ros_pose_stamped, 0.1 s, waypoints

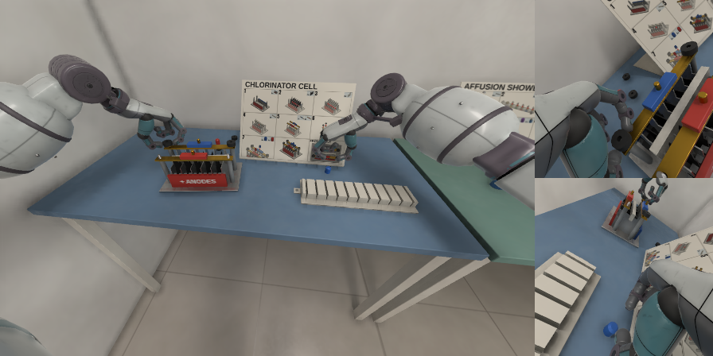R 834 15 56, 1 0 -100, -20 98 0, 19, tips 25 31 133, 25 86 135, 9 54 93. L 626 543 111, 0 0 -100, -100 9 0, 6, tips 9 -39 133, 42 -76 135, 9 -56 86. Camera 255 31 423, 71 28 -65, 37 -93 0
right_pose: {position: {x: 0.8338, y: 0.0154, z: 0.0558}, orientation: {x: -0.102, y: 0.995, z: -0.002, w: 0.003}}
right_gripper: {position: 0.0191}
right_thumb: {thumb_x: 0.0245, thumb_y: 0.0305, thumb_z: 0.1334}
right_index: {index_x: 0.0253, index_y: 0.0858, index_z: 0.1347}
right_middle: {middle_x: 0.0087, middle_y: 0.0543, middle_z: 0.0925}
left_pose: {position: {x: 0.6256, y: 0.5431, z: 0.1109}, orientation: {x: -0.676, y: 0.737, z: 0.001, w: 0.000}}
left_gripper: {position: 0.0061}
left_thumb: {thumb_x: 0.0092, thumb_y: -0.0392, thumb_z: 0.1334}
left_index: {index_x: 0.0418, index_y: -0.0755, index_z: 0.1349}
left_middle: {middle_x: 0.0087, middle_y: -0.0558, middle_z: 0.0864}

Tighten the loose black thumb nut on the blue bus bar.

right_pose: {position: {x: 0.8332, y: 0.0156, z: 0.0568}, orientation: {x: -0.097, y: 0.995, z: -0.002, w: 0.002}}
right_gripper: {position: 0.0199}
right_thumb: {thumb_x: 0.0246, thumb_y: 0.0307, thumb_z: 0.1333}
right_index: {index_x: 0.0250, index_y: 0.0859, index_z: 0.1347}
right_middle: {middle_x: 0.0087, middle_y: 0.0547, middle_z: 0.0922}
left_pose: {position: {x: 0.6257, y: 0.5433, z: 0.1111}, orientation: {x: -0.674, y: 0.738, z: -0.003, w: 0.002}}
left_gripper: {position: 0.0167}
left_thumb: {thumb_x: 0.0241, thumb_y: -0.0325, thumb_z: 0.1333}
left_index: {index_x: 0.0274, index_y: -0.0838, index_z: 0.1348}
left_middle: {middle_x: 0.0087, middle_y: -0.0558, middle_z: 0.0865}
